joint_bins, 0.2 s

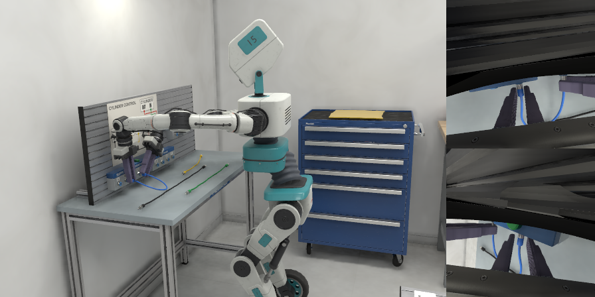R joints 79 -14 -76 34 -82 59 -137, 580 226 66, 7 65 -75, -6 -75 -66, 28. L joints 100 41 -108 58 -69 82 -171, 588 338 70, 0 -14 -99, -8 -99 14, 17. Torso joints 290. Base. Camera -383 1988 621, 30 -93 -22, -95 -30 -4

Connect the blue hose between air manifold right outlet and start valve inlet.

128 127 128 127 128 128 127 55 128 128 128 128 128 128 128 55 128 128 128 128
